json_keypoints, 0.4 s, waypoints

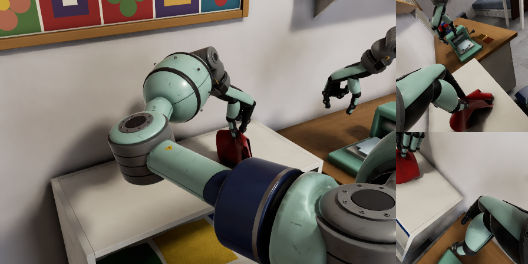R 529 -332 129, -1 0 -100, 96 29 -1, 28, tips 15 17 124, 15 76 126, 6 44 74, -10 41 66. L 583 -33 109, -1 2 -100, 2 100 2, 0, tips 15 -38 125, 16 -52 126, 6 -45 63, -10 -43 55. Camera -82 498 566, 75 -46 -48, -52 -85 0
{"right": {"points": [529.7, -332.1, 249.3, 505.6, -339.2, 129.5, 551.6, -325.4, 129.1], "thumb": [14.7, 17.1, 124.2], "index": [14.7, 76.4, 125.5], "middle": [6.2, 43.7, 74.1], "ring": [-9.9, 40.6, 65.6]}, "left": {"points": [584.6, -34.5, 228.5, 583.3, -22.6, 108.7, 582.8, -42.6, 108.4], "thumb": [14.9, -37.6, 125.0], "index": [16.4, -52.2, 125.8], "middle": [6.3, -44.9, 62.8], "ring": [-10.1, -43.0, 55.4]}}

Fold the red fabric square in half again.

{"right": {"points": [529.7, -331.9, 248.9, 505.6, -339.0, 129.1, 551.7, -325.3, 128.7], "thumb": [14.8, 17.1, 124.2], "index": [14.6, 76.2, 125.5], "middle": [6.1, 43.2, 74.2], "ring": [-9.9, 40.2, 65.3]}, "left": {"points": [582.7, -24.8, 228.6, 581.6, -14.4, 108.7, 581.1, -34.4, 108.6], "thumb": [15.8, -50.1, 121.1], "index": [18.3, -39.5, 121.1], "middle": [6.3, -44.7, 63.0], "ring": [-10.1, -42.8, 55.6]}}
